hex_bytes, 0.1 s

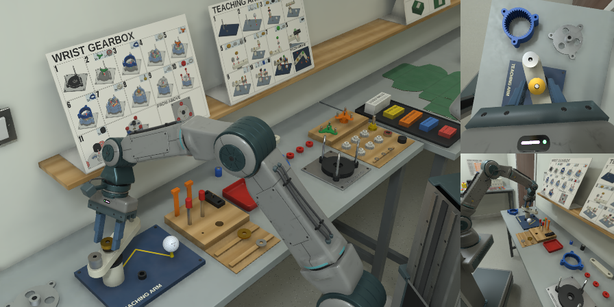R -299 848 943, -20 92 -34, -87 0 49, 44. Base. Camera 989, 0 54 84, 100 0 0

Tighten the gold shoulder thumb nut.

7FB8038047F06F27F9990800800800
